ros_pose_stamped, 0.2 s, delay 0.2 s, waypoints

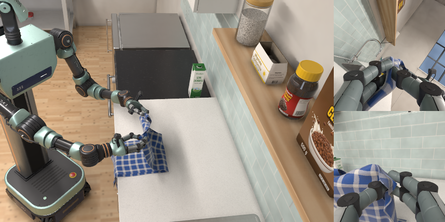R 781 57 1137, 46 89 0, 89 -46 0, 0, tips 0 -7 146, 12 6 148, -12 5 147. L 669 196 1115, 85 -41 34, -53 -64 55, 0, tips 0 7 146, 12 -3 148, -12 -4 146. Camera 1348 -702 2194, -38 62 -68, 80 59 9
right_pose: {position: {x: 0.7813, y: 0.0571, z: 1.1371}, orientation: {x: -0.606, y: -0.367, z: -0.604, w: 0.365}}
right_gripper: {position: 0.0000}
right_thumb: {thumb_x: 0.0000, thumb_y: -0.0074, thumb_z: 0.1459}
right_index: {index_x: 0.0115, index_y: 0.0060, index_z: 0.1475}
right_middle: {middle_x: -0.0115, middle_y: 0.0051, middle_z: 0.1472}
left_pose: {position: {x: 0.6693, y: 0.1960, z: 1.1151}, orientation: {x: 0.572, y: 0.052, z: 0.703, w: 0.420}}
left_gripper: {position: 0.0000}
left_thumb: {thumb_x: 0.0000, thumb_y: 0.0074, thumb_z: 0.1457}
left_index: {index_x: 0.0115, index_y: -0.0032, index_z: 0.1476}
left_middle: {middle_x: -0.0115, middle_y: -0.0038, middle_z: 0.1458}

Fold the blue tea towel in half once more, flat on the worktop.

right_pose: {position: {x: 0.7796, y: 0.0555, z: 1.1356}, orientation: {x: -0.604, y: -0.370, z: -0.602, w: 0.367}}
right_thumb: {thumb_x: 0.0000, thumb_y: 0.0110, thumb_z: 0.1363}
right_index: {index_x: 0.0115, index_y: -0.0098, index_z: 0.1401}
right_middle: {middle_x: -0.0115, middle_y: -0.0099, middle_z: 0.1401}
left_pose: {position: {x: 0.6674, y: 0.1932, z: 1.1133}, orientation: {x: 0.571, y: 0.054, z: 0.704, w: 0.418}}
left_thumb: {thumb_x: 0.0000, thumb_y: -0.0106, thumb_z: 0.1364}
left_index: {index_x: 0.0115, index_y: 0.0123, index_z: 0.1397}
left_middle: {middle_x: -0.0115, middle_y: 0.0077, middle_z: 0.1399}
